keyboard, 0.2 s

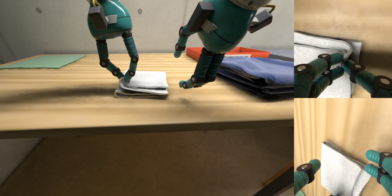R 87 77 266, -16 77 62, 20 64 -74, 65, tips 0 -42 146, 12 41 146, -12 41 147. L -60 102 277, 16 99 0, -99 16 0, 0, tips 0 8 146, 12 -8 147, -12 -5 147. Base. Head 0 32. Camera 154, 0 53 85, 100 0 0

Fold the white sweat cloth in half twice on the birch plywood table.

L> a4 r1 l3
